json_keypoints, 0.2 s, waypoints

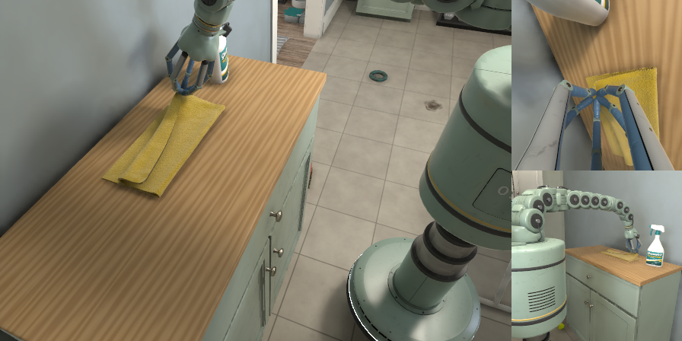R 73 -771 968, 2 -45 -89, 94 31 -13, 2, tips 0 -12 191, 7 -2 193, 2 3 192, -4 5 190, -12 -4 190. Camera 703 -298 1484, -62 -27 -74, -38 93 -3
{"arm": {"points": [70.2, -717.3, 1075.4, 62.7, -774.5, 969.6, 83.5, -767.7, 966.7], "thumb": [0.0, -11.8, 191.2], "index": [7.3, -2.4, 192.6], "middle": [2.0, 2.7, 192.4], "ring": [-3.8, 5.3, 189.8], "little": [-12.5, -4.1, 189.6]}}

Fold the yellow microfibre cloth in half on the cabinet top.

{"arm": {"points": [64.2, -721.2, 1056.5, 52.4, -784.3, 954.0, 81.0, -775.0, 949.5], "thumb": [0.0, 3.1, 184.9], "index": [-15.7, 5.3, 181.2], "middle": [-11.4, -16.0, 180.2], "ring": [6.3, -8.8, 181.3], "little": [3.6, 0.7, 183.0]}}
